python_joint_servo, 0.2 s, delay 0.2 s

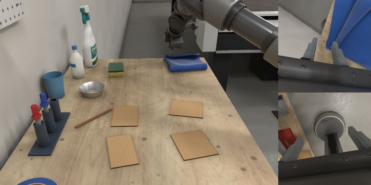R joints 157 -2 -123 109 -31 52 -150, 379 0 183, 0 0 -100, 0 -100 0, 110. L joints -51 133 28 75 -35 12 41, 694 558 62, 58 8 -81, -80 -11 -58, 36. Torso joints 610. Camera -437 686 445, 88 2 -47, 1 -100 -2
right.servo_j([2.739, -0.031, -2.140, 1.906, -0.541, 0.912, -2.618])
right.gripper.move(0.110)
left.servo_j([-0.882, 2.326, 0.494, 1.301, -0.612, 0.214, 0.707])
left.gripper.move(0.036)
torso.move(0.610)

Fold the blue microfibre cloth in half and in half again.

left.servo_j([-0.896, 2.309, 0.487, 1.303, -0.592, 0.203, 0.697])
